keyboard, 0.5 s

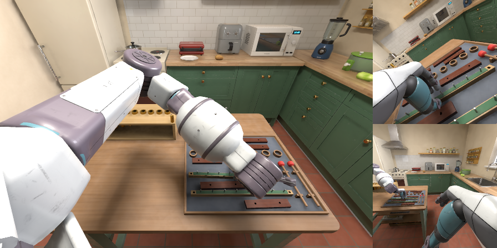R 585 218 -250, -47 83 30, 33 -15 93, 119, tips 21 -13 152, 30 130 154, 6 130 155. L 199 526 362, 0 99 16, -3 16 -99, 23, tips 21 -36 153, 34 -79 155, 9 -80 154. Base. Head 40 38. Camera 1370, 0 61 79, 100 0 0

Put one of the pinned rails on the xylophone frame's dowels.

L> d1 f8 w6 k5 x2 index -1 -1 0 middle 0 2 0
